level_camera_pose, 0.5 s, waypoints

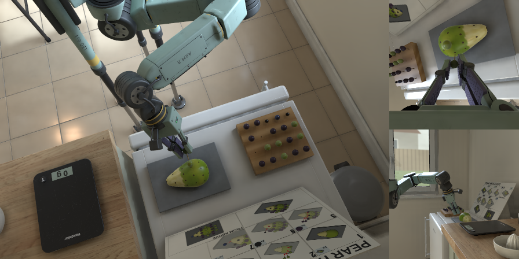R -79 765 207, 37 87 -32, -92 38 -4, 16. Base. Camera 1699, -6 94 32, 100 6 0
R480691302537587468408538496016 B500500500

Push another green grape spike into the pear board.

R481692301537587468408538496012
